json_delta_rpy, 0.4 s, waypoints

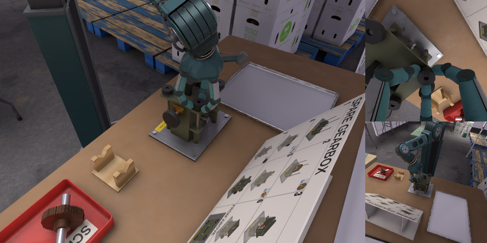R 257 -431 161, 0 0 -100, -53 -85 0, 24, tips 0 -20 151, 18 10 152, -18 10 151. Base. Camera 120 -893 571, 14 69 -70, 98 -19 1

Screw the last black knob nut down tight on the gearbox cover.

{"arm": {"position": {"x": -0.9, "y": 0.1, "z": 1.9}, "rotation": {"roll": 0.0, "pitch": 0.1, "yaw": -22.6}, "grip": 0.06, "thumb": {"thumb_x": 0.0, "thumb_y": 22.0, "thumb_z": -12.0}, "index": {"index_x": -27.9, "index_y": -15.9, "index_z": -19.0}, "middle": {"middle_x": 27.0, "middle_y": -16.0, "middle_z": -18.0}}}
